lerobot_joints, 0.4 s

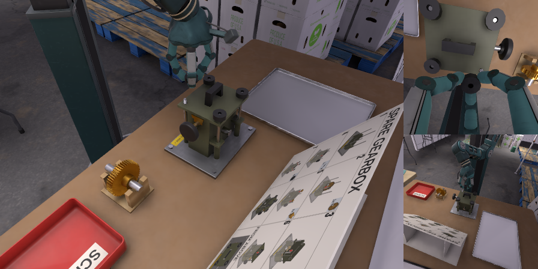R joints 81 14 94 43 -112 92, 207 -343 208, 0 0 -100, -92 -38 0, 23, tips 0 -20 152, 18 10 151, -17 10 151. Torso joints 839. Base. Camera 120 -893 571, 14 69 -70, 98 -19 1
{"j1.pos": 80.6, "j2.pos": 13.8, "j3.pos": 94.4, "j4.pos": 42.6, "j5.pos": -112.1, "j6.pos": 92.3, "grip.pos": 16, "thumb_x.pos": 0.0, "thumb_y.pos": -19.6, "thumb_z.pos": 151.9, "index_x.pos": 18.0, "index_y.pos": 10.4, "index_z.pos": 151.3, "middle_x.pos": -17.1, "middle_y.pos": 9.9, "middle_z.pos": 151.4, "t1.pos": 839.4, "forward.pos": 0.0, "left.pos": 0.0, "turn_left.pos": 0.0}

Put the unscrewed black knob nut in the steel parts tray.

{"j1.pos": 67.9, "j2.pos": 7.2, "j3.pos": 104.8, "j4.pos": 40.0, "j5.pos": -100.5, "j6.pos": 112.1, "grip.pos": 6, "thumb_x.pos": 0.0, "thumb_y.pos": 10.4, "thumb_z.pos": 132.9, "index_x.pos": -16.4, "index_y.pos": -9.5, "index_z.pos": 124.9, "middle_x.pos": 17.9, "middle_y.pos": -10.1, "middle_z.pos": 123.4, "t1.pos": 839.4, "forward.pos": 0.0, "left.pos": 0.0, "turn_left.pos": 0.0}
